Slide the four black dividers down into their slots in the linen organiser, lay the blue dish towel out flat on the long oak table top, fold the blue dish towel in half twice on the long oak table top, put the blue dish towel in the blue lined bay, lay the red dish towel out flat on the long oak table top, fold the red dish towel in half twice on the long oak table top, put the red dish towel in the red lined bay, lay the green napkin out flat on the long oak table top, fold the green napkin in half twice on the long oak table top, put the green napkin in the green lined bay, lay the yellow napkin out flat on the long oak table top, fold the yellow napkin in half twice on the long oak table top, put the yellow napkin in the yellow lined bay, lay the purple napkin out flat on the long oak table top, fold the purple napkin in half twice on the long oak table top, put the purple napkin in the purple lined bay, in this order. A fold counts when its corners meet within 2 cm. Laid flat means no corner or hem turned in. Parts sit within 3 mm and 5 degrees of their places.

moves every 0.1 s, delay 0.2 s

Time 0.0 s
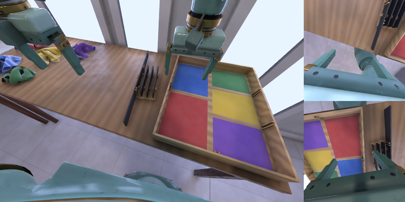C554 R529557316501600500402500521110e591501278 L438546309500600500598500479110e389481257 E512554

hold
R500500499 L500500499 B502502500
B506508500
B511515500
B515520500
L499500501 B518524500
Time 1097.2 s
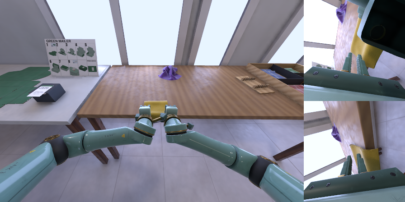C542 R522603348497540592496591460016e590595271 L495603347502541591505591459016e423585284 E500542

hold
R500499497501501500536 L500499496501500500536
R500499493503501500500 L500498493503500500500
R500498488505500500500 L500497488505500500500
R501497485506500500500e506503493 L500497484506500500500
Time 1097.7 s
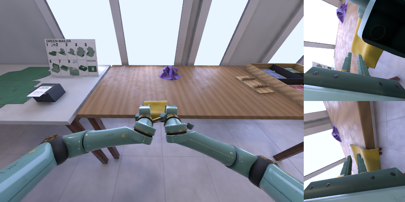C542 R522603348498540592495592460018e589596271 L495603347502540591505591460033e423586284 E500542

R501498482506500500500e506504492 L500498482507500500500
R500498481507500500500 L500499482507500500500
R499500482508501500500 L500501484508499500500
R500502485509501500500 L501502486509499500500
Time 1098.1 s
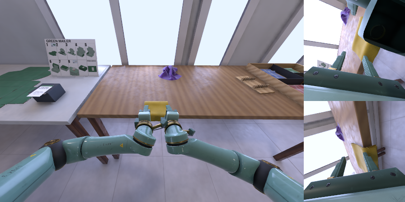C542 R522602342498532595495594468052e591597268 L495601341502532595505594468052e422589281 E500542

R500504487509500500500 L501504487509500500500
R500505488509500500500 L500506488509499500500
R500506489509501500500 L499507490509499500500
R500507490509501500500 L500506490508500500500
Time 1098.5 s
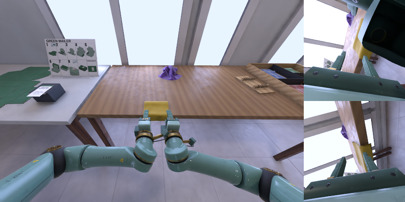C542 R522603335498520598495598480052e593600263 L496602334501520598505598480052e422593278 E500542

R499505492507500500500 L500505492506500500500
R499503495504500500500 L500502495504500500500
R500501498 L501501497502500500500
hold
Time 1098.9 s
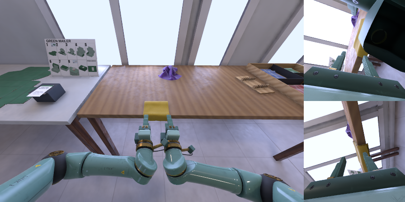C542 R522606331499508600495600492052e593602259 L496605330501509600505599491052e423596275 E500542

R500500499
hold
hold
hold
R500501501500500500504 L499501500500500500504e500497502
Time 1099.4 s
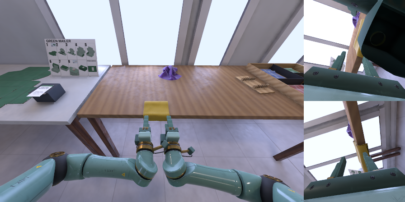C542 R522606330499506600495600493052e593603259 L496606330501507600505600493052e423596274 E500542

R500503502499500500500 L499503501499500500500
R500507503498500500500 L499507503498500500500
R500510503497500500500 L500510504497500500500
R500512504497500500500 L500512505497500500500
R500512504497500500500e500498504 L499512505497500500500
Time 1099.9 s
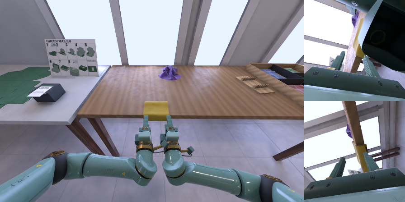C542 R522608331499508600495600492056e593603259 L495607331501508600506599492056e423596275 E500542

R500511505497500500500 L499512504497500500500
R500510505497500500500 L500510504497500500500
R500508503 L500507503
R500505502498499500500 L500504501498501500500
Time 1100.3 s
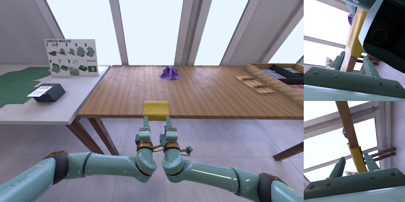C542 R522613333499512599495599488056e592602260 L495613333500513599506599487056e423596275 E500542

L499502500
R500500500500500500500 L500500500500500500500
hold
hold
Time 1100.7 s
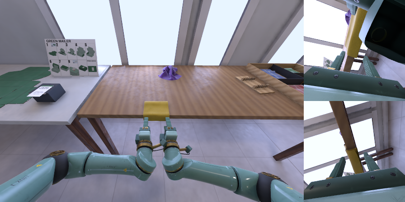C542 R522616334499515599495599485056e592602261 L495615334501516599505599484056e423596275 E500542

R500499501 L499499502
R500499504 L499500504
R500499508 L500500509
R500499511 L501499513e502493509
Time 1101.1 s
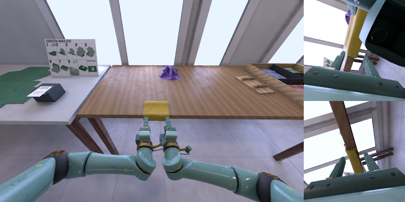C542 R522616335499515599495599485056e592602261 L495615334501515599506599485056e423596275 E500542

R500499514 L501499514e503492510
R500499514 L501500515
R500499514 L500499515
R500498513 L500498515
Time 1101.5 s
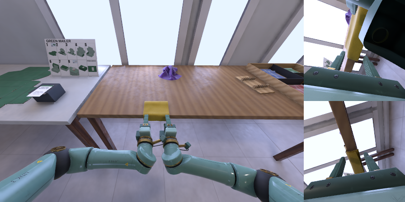C542 R522616339499515599495599485056e591601263 L495615339501515599505599485056e424593278 E500542

R500499512499500500500 L500498514499500500500
R500498511498500500500 L500498512498500500500
R500497507497500500500 L500498508497500500500
R500497502495500500500 L500498503495501500500
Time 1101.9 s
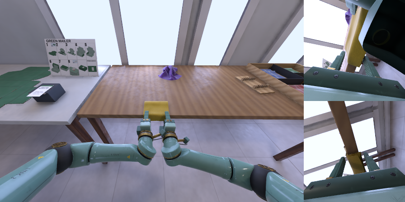C542 R522616345499515599495599485056e590599266 L495615346501516599506599484056e425591281 E500542

R500498500494499500500 L500497500494501500500
R500498500493499500500 L499498499493500500500
R500498499493500500500e501495505 L500499498493500500500
R500499498494500500500 L500499497494501500500
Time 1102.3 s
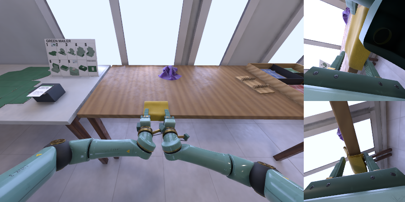C542 R522615347499522598495597478056e590598268 L495614348501522597505597478056e424589282 E500542

R500500498494500500500 L500499496494501500500
R499499497494499500500 L500499495494500500500
R500498497496499500500 L500498496496500500500
R501498497497500500500 L500498496497500500500e499497502
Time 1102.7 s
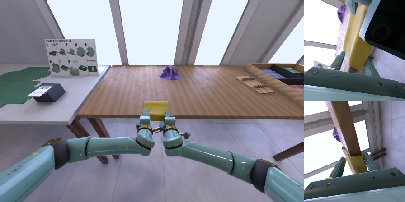C542 R522615347498532595495595468056e591597269 L495614347502532595505595468056e423588283 E500542

R500498497496500500500 L500498496496500501500
R499497497495500500500 L500498496495500500500
R500498498496500500500 L500498497496500500500
R500499499497500500500 L499498499498500500500
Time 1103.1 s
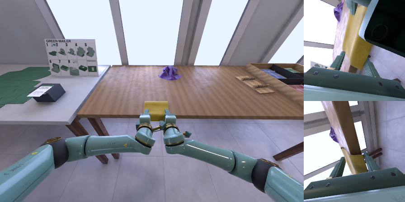C542 R522614346497538593495592462056e591597269 L495614346502538592505592462056e423587283 E500542

L500499500499500500500
hold
hold
hold
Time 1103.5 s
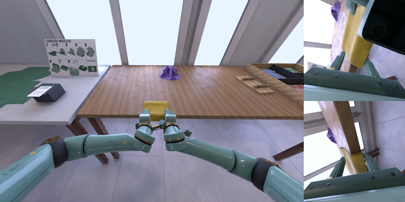C542 R522614345497542591495591458056e591596270 L495613345502542591505591458056e423587283 E500542

R500499499502500500500 L500499499501500500500
R500498498503500500500 L500498498503500500500
R500496498506500500500 L500497497506500500500
R500495498508501500500 L500495496508499500500
R500495497509501500500 L500494496509499500500
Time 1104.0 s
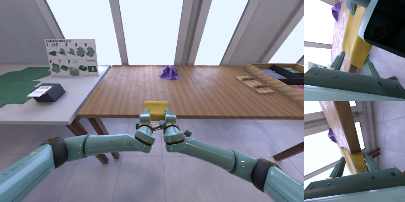C542 R522613345498540592495592460056e591597269 L495613345502540592505591460056e423587283 E500542

R500494496510500500500 L500494496510500500500
R500494496510500500500 L500495496510500500500
R500494496510501500500 L500495496510499500500
R500495497509501500500 L500495496510499500500
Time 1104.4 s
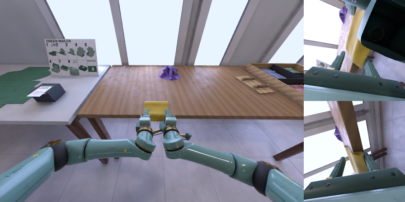C542 R522611344498527596495596473056e591598267 L495611343502528596505596472056e423589281 E500542

R500496497509500500500 L500495496509500500500
R500496497507500500500 L500496497506500500500e501500500
R500497498504500500500 L500498497504500500500e501499501
hold
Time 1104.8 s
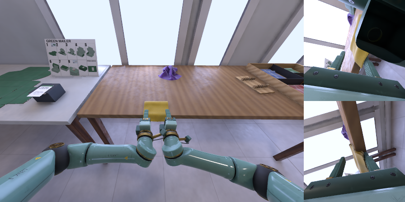C542 R522609343499514599495599486056e591599265 L495609342501514599505599486056e423591280 E500542

R500499499
L500499500
hold
R500499500501500500474 L500499500500500500474
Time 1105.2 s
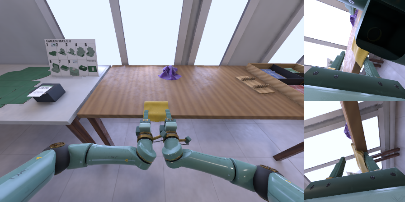C542 R522609342499510599495599490056e591599265 L495608341501510599505599490056e424591280 E500542

R500500499 L500499499501500500500
R500500498502500500500 L500500498502499500500
R500500498503500500500 L500500497504499500500
R500500498504500500500 L500500497504500500500
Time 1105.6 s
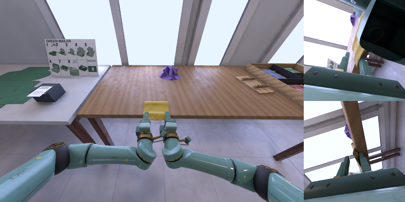C542 R522609342499509600495599491030e591600265 L495608341501509600505599491030e424591280 E500542

R500500498504501500500 L500501498503500500500
R500500498503501500500 L500500499503500500500
hold
L500500500
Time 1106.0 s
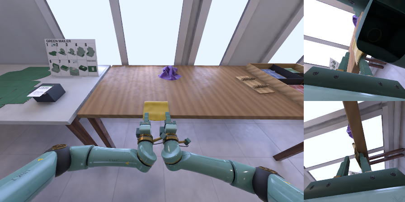C542 R522609342500503600495600497030e591600264 L495609340500504600505600496030e424592279 E500542

hold
hold
R499500499500500500483 L500500499500500500483
R499501499 L499500499
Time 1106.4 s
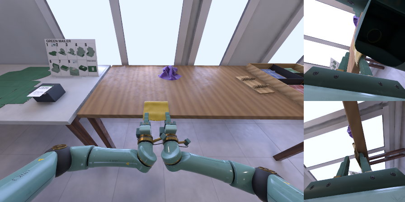C542 R522609341500503600495600497030e591601264 L495609340500503600505600497030e425592279 E500542

R500502499 L499502499
R501502499e502498503 L500503499
R500502500e501498503 L500502499
R500501500 L500501499
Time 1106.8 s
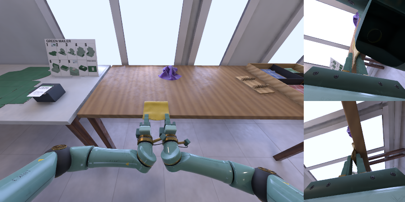C542 R522610341500503600495600497013e591601264 L495610340500503600505600497013e424593279 E500542

hold
R500500499
L500500500
hold
R500499500500500500487 L500499500500500500487
hold
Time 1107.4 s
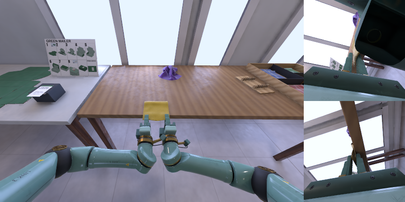C542 R522610341500503600495600497013e591600264 L495610340500503600505600497013e425593278 E500542

R500500499 L500500500
hold
hold
R501500500
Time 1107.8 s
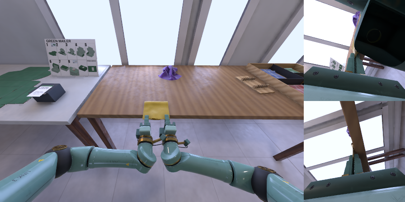C542 R522610341500503600495600497003e591600264 L495610340500503600505600497003e425593279 E500542

R501501500 L499500500
R500501500 L500500501
L500500501
hold
